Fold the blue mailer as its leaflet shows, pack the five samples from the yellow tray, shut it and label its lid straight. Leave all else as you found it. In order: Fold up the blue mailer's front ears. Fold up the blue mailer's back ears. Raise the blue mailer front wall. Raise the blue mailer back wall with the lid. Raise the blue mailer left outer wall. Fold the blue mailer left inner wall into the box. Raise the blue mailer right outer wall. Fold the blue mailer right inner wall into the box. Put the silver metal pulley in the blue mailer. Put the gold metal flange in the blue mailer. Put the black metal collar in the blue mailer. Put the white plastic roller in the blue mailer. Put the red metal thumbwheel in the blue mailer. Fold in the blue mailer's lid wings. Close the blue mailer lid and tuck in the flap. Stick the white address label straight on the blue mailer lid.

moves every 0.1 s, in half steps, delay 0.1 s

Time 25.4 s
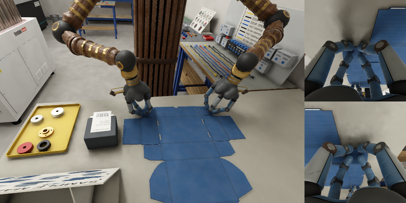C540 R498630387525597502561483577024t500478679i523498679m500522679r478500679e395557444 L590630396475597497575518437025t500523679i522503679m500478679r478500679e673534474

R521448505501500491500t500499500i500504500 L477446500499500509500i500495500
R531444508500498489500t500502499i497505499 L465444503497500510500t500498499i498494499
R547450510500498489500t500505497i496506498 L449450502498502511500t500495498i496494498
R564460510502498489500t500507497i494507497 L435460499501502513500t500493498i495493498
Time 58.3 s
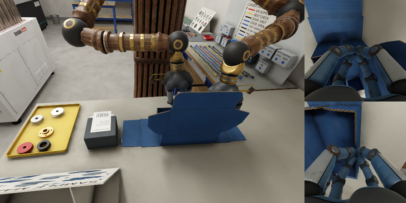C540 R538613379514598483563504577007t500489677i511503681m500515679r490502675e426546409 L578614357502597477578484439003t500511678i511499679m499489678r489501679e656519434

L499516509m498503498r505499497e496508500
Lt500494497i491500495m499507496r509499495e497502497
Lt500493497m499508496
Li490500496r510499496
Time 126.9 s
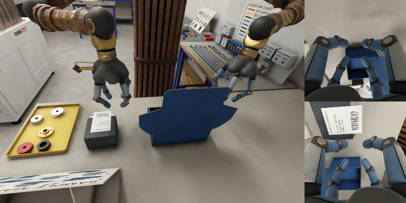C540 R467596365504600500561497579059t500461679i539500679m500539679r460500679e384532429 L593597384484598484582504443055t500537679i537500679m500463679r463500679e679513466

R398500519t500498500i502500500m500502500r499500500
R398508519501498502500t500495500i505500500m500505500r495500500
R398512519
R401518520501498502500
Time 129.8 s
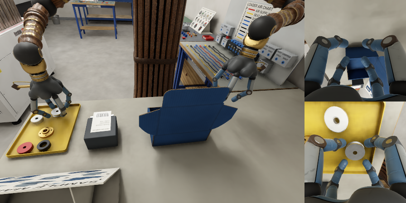C540 R393629378501600500556499583069t500456679i544500679m500544679r456500679e363533476 L593597384485598484582504443055t500537679i537500679m500463679r463500679e679513466

R501504502
Rt500505500i495500500m500494500r506500500
Rt500511500i489500500m500489500r511500500
Rt500511500i488500500m500488500r512500500
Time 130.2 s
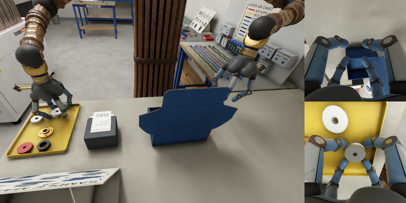C540 R393631378500600500556500583065t500458679i542500679m500542679r458500679e363534475 L593597384485598484582504443055t500537679i537500679m500463679r463500679e679513466

Rt500512500i488500500m500488500r512500500
Rt500498500i502500500m500488500r512500500
Rt500503498i495500497m500495497r505500497
Rt500509495i485500493m500487493r513501493
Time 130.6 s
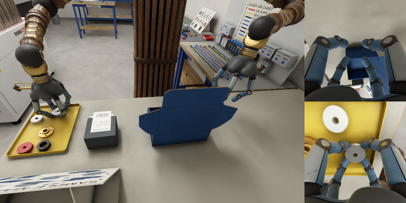C540 R393630378501600500556500583049t500464680i536500680m501533680r467499681e363534475 L593597384484598484582504443055t500537679i537500679m500463679r463500679e679513465

Rt500517492i474501488m499481488r519502488
R499496503t500517492m499479489r521501489
R501484502t500515493i476499489
R501464502m501479490
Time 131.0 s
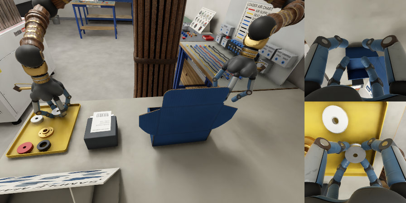C540 R393630378500600500556500583046t500467678i534501678m500533678r468499678e363534475 L593597383485598484582504443055t500537679i537500679m500463679r463500679e679513465

R500446504
R501450504
R503474501e494482489
hold
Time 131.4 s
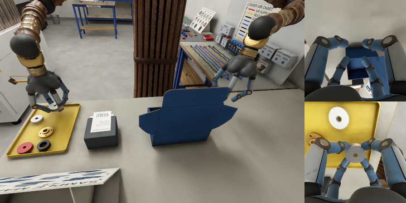C540 R393621378500600500556500583046t500467678i534500678m500533678r468499678e361531476 L593597384485598484582504443055t500537679i537500679m500463679r463500679e679513466

R501498502
hold
R501482504
R503454503
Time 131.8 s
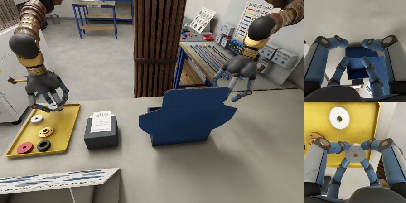C540 R393620378500600500556500583046t500467678i534500678m500533678r468499678e360529476 L593597384485598484582504443055t500537679i537500679m500463679r463500679e679513466

R523438500i476498489
R556444496
R585458493501500497500
R602468491500500496500
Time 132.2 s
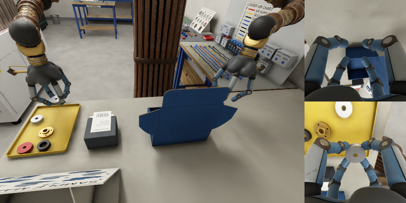C540 R401610378500600499556500583046t500467678i534500678m500532678r468499678e359526474 L593597384485598484582504443055t500537679i537500679m500463679r463500679e679513466

R607472489500500496500
R606472492500500496500
R606472492500500496500
R606474492500500496500
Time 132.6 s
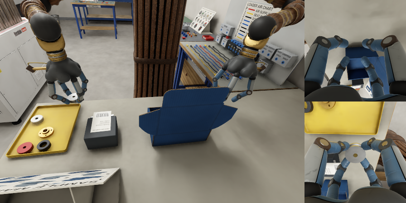C540 R424603375503600500556498583046t500467678i534500678m500532678r468499678e363528464 L593597383485598484582504443055t500537679i537500679m500463679r463500679e679513466

R606474492500500496500
R606474492500500494500i476497488m502479490r520501490
R606476492e537508433
R606478492499498496500e542508431
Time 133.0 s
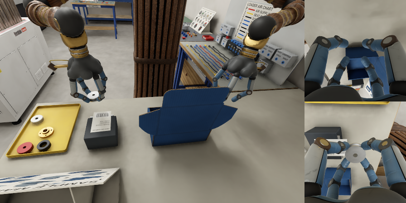C540 R447598373507600500557496582046t500467678i534500678m500532678r468499678e370531451 L593597384485598484582504443055t500537679i537500679m500463679r463500679e679513466

R606482492498498494500e547510431
R607490494500500494500
R606492492
R606496492499500496500
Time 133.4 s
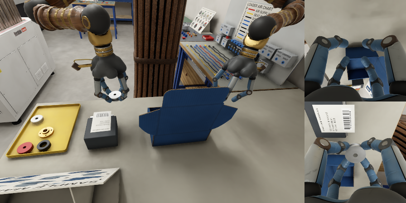C540 R471595371510600500556495583046t500467678i534500678m501532678r468500678e380533436 L593597384485598484582504443055t500537679i537500679m500463679r463500679e679513466

R606502492498500494500
R606506492498500494500
R607510494500500494500
R607514494498500494500
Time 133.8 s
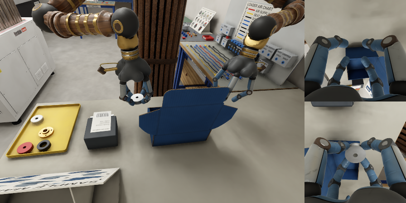C540 R495596369512599500556493583046t500467678i534500678m501532678r468500678e394537423 L593597384485598484582504443055t500537679i537500679m500463679r463500679e679513466

R605514490498500494500
R606514492498500494500e578508453
R606514492498500494500
R605512490498500494500
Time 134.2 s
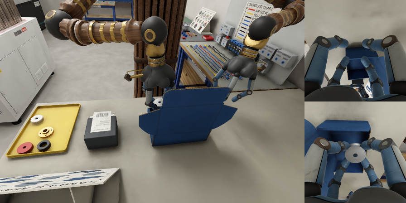C540 R519600367515599500556492583046t500467678i534500678m501532678r468500678e411540412 L593597384485598484582504443055t500537679i537500679m500463679r463500679e679513466

R603516491498500494500
R600520492498500494500
R585534493
R564554495e559514493
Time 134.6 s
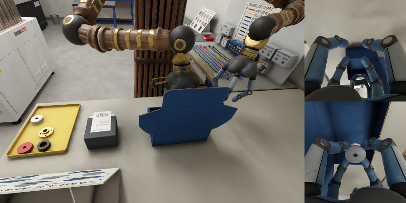C540 R542604365518598500555490583046t500467678i534500678m501532678r468500678e430542405 L593597384484598484582504443055t500537679i537500679m500463679r463500679e679513466

R545572496497500497500e544522503
R529584498t501515493m500480490r519500490e533530513
R513584499e523530517
R503570501e515524516
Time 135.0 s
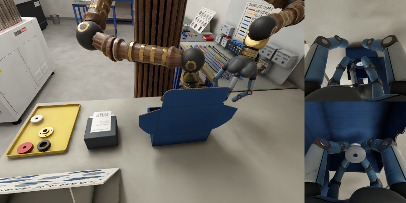C540 R552621365519598500555490583046t500467678i534500678m501532678r468499678e442546405 L593597384484598484582504443055t500537679i537500679m500463679r463500679e679513466

R497548499t500508497i487499495m500490496r510500496
R496520500t500501500i499500500m501500500r500501500
R496502501t500499500i501500500m500501500r499500500
Rt500498500i502500500m501501500r499500500
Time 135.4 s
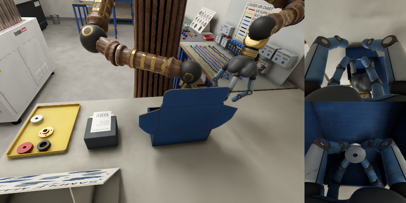C540 R553630364519598499555490583048t500466679i534500678m500534678r467499678e444550407 L593597384484598484582504443055t500537679i537500679m500463679r463500679e679513466

Ri503500500m501502500r499500500
Rt500498499i504500500r499500499
Rt500497499i506499501m500503500r498500499
Ri506499501r498500499
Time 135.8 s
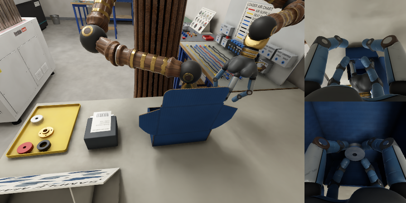C540 R553630364519598499555490583053t500463678i535500677m501536678r464499678e444550407 L593597384484598484582504443055t500537679i537500679m500463679r463500679e679513466

Rt500499500i506499501
Ri506499501
Ri506500502
hold
Rr501500500
hold
Ri505499502
R497492503
R494478502
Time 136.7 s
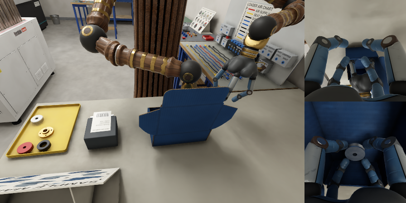C540 R553630364519598499555490583056t500462678i539500678m501538678r463499678e444550407 L593597384484598484582504443055t500537679i537500679m500463679r463500679e679513466

R490452502i502500501m500501500r498500500
R484422502t500499501i498501500m500502500r497500501
R474410504r497501501
R464414505t500498501m499502500e466466485
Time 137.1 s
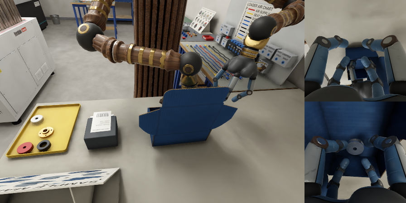C540 R551620364519598498555491583057t500461678i543499679m501538678r462499678e440547406 L593597384484598484582504443055t500537679i537500679m500463679r463500679e679513466

R448428503
R430446501501500502500r499500500
R412462499501500504500
R399476500502500506500
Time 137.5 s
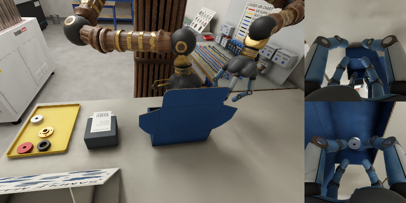C540 R537603364519598497556492583061t500460679i541500679m500540678r460500679e426542406 L593597384484597484582504443055t500537679i537500679m500463679r463500679e679513466

R394484502
R392486502501500504500e425486528
R391486501502500506500
R390486499
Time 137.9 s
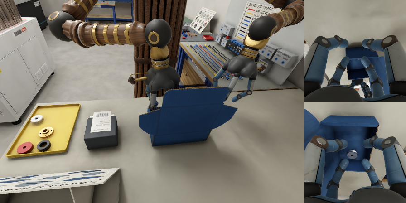C540 R518600364517599498556493583061t500460679i541500679m500540678r460500678e412540412 L593597384484597484582504443055t500537679i537500679m500463679r463500679e680513466

R390486499502500506500
R391486501502500506500
R394490497502498506500
R394494491502498506500e446476533
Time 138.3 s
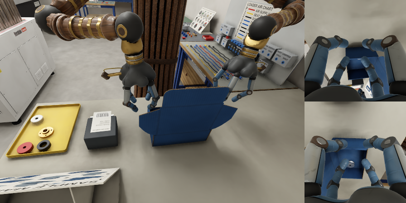C540 R494597363513599498556494582061t500460679i541500679m500540678r460500678e397538421 L593597384484597484582504443055t500537679i537500679m500463679r463500679e680513466

R397498488502500506500t500496500i504500500m500505501r495500501e452476531
R398502485e458480531
R400506478500500504500m500504500r496500500
R401510476500500506500
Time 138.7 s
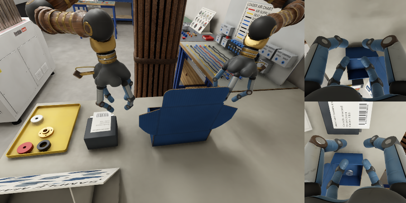C540 R471597360510599499556495583067t500457679i543500679m500543679r457500679e385533429 L593597384484598484582504443055t500537679i537500679m500463679r463500679e679513466

R402514473
R404520466500500504500
R405522463500500504500
R405524463500502506500e490484502
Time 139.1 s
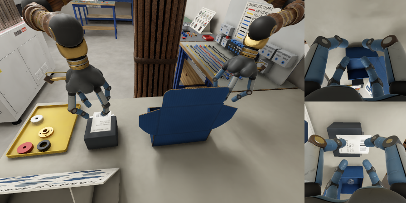C540 R449600353508600500556496583069t500456679i545500679m500544679r455500679e378531435 L593597384484598484582504443055t500537679i537500679m500463679r463500679e679513466

R406524461e493482498
R406524461498500505500
R405524463498500505500
R407526463500500504500
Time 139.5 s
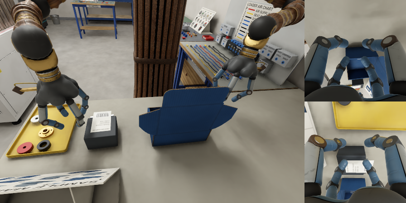C540 R428606344505600500556497583069t500456679i545500679m500545679r455500679e376527436 L593597384485598484582504443055t500537679i537500679m500463679r463500679e679513466

R409524462500500504500
R411522463498500505500
R427518470498500505500e507488480
R452512482498500505500
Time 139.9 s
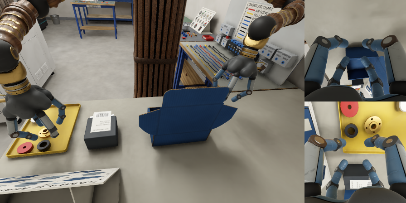C540 R407612335502600501556498583069t500456679i545500679m500545679r455500679e377526435 L593597384485598484582504443055t500537679i537500679m500463679r463500679e679513466

R475504490
R490500497
hold
hold
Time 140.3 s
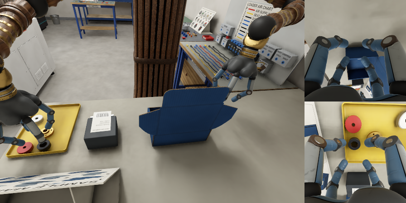C540 R400614332500600500556500583069t500456679i545500679m500545679r455500679e377525433 L593597384485598484582504443055t500537679i537500679m500463679r463500679e679513466

R500498511
R495498521500498500500
R486498537500494500500
R482498549500492500500
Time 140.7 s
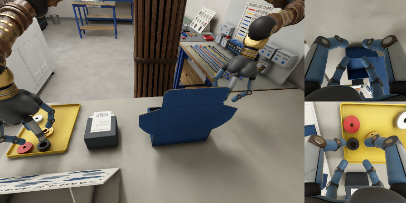C540 R400614334500600500555500583069t500456679i545500679m500545679r455500679e376525435 L593597383485598484582504443055t500537679i537500679m500463679r463500679e679513466

R480496555500492500500
R479498553500492500500
R485500540502494499500
R492498524502496499500e492496512
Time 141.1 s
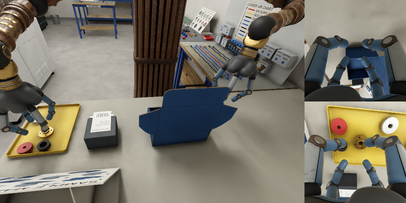C540 R395614345500600499550501587069t500456679i545500679m500545679r455500679e370527446 L593597384485598484582504443055t500537679i537500679m500463679r463500679e679513466

R498498511e496494501
hold
hold
hold
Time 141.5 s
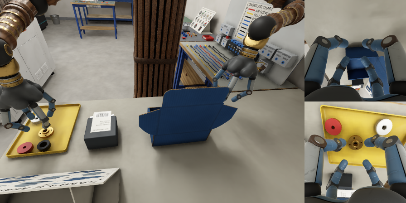C540 R394614348500600500548500587069t500456679i545500679m500545679r455500679e368526448 L593597384485598484582504443055t500537679i537500679m500463679r463500679e679513466

hold
hold
R501516502t500501500i498500499m500499500r501500500
R503536501t500505498i492500497m500493498r507500498
R503556503t500502500i497500500m500498500r502500500
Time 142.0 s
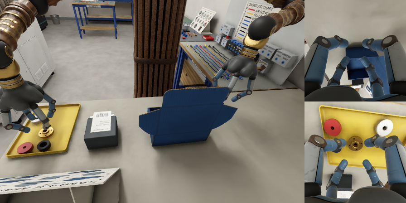C540 R394617348500600500549500587069t500456679i544500679m500544679r456500679e369527448 L593597384485598484582504443055t500537679i537500679m500463679r463500679e679513466

R503564503t500503499i495500499m500496499r504500499
R503558503t500507498i490500497m500490497r510500497
R503542503t500501500i498500500m500499500r502500500
R501520502t500498501i504500501m500503501r497500501
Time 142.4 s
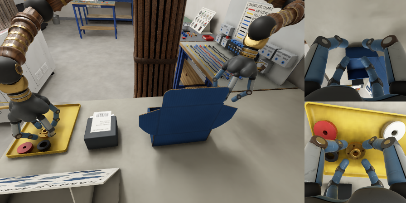C540 R394630348500600501548499587055t500462677i535500677m500537677r463500677e373533447 L593597384485598484582504443055t500537679i537500679m500463679r463500679e679513466

R501506504i508500503m500506503
Ri506500502m500504502r495500502
Rt500499502i501500502m500500502r499500502
Rt500506501i493500501m500495501r506500501
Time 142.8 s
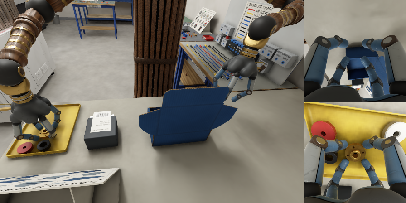C540 R394631348500600500549500587060t500460678i540500678m500539678r460500678e373534447 L593597384485598484582504443055t500537679i537500679m500463679r463500679e679513466

Rt500510501i489500501m500489501r510500501
R501506502t500512500i488500500m500488500r512500500
Rt500501499i498500499m500498499r502500499
Rt500507496i489500495m500490495r509500495
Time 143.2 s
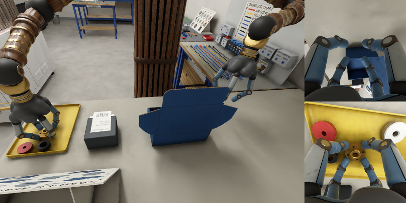C540 R394630348500600500549500587051t500465681i536500681m500536681r464500681e373534447 L593597384484598484582504443055t500537679i537500679m500463679r463500679e679513466

Rt500513492i481500489m500481489r518500490
Rt500517491i475500487m500475487r524500488
R501504504t500516492i476500488
R501494504m501476489
